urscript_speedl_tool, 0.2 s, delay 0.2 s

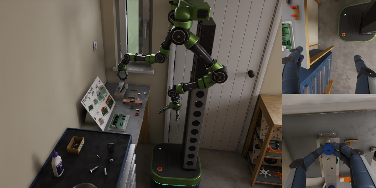R -171 1161 2207, 5 100 -1, 99 -5 -12, 22, tips 0 -23 145, 12 15 147, -12 17 147. L 217 1156 1578, -37 92 14, 91 39 -16, 126, tips 0 75 145, 12 -74 147, -12 -74 147. Base. Camera 2083, 0 52 85, 100 0 0

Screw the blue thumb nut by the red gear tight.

speedl(in_tool([-0.004, 0.004, -0.001, 0.02, 0.13, -2.15]), a=5) # right
rq_move(176) # right
set_thumb([0.000, -0.010, 0.000]) # right
set_index([0.000, 0.042, 0.001]) # right
set_middle([0.000, 0.029, 0.000]) # right
speedl(in_tool([-0.002, 0.001, 0.000, 0.00, 0.00, 0.00]), a=5) # left
rq_move(0) # left
set_thumb([0.000, 0.000, 0.000]) # left
set_index([0.000, 0.000, 0.000]) # left
set_middle([0.000, 0.000, 0.000]) # left
set_base([0.000, 0.000, 0.00])
